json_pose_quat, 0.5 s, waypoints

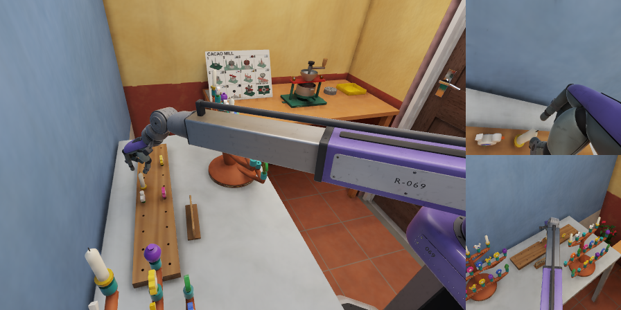R 776 -526 922, 3 -2 -100, 90 -42 3, 14, tips 15 25 121, 15 71 123, 6 36 87, -8 32 78, -18 33 71. Base. Camera 606 158 1468, -17 -78 -60, -98 19 4
{"arm": {"position": [0.776, -0.526, 0.922], "rotation": [0.014, 0.844, 0.536, 0.007], "gripper": 0.014, "thumb": [0.015, 0.025, 0.121], "index": [0.015, 0.071, 0.123], "middle": [0.006, 0.036, 0.087], "ring": [-0.008, 0.032, 0.078], "little": [-0.018, 0.033, 0.071]}, "base": [0.000, 0.000, 0.000]}

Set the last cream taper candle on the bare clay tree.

{"arm": {"position": [0.774, -0.525, 0.904], "gripper": 0.015, "middle": [0.006, 0.037, 0.087]}}
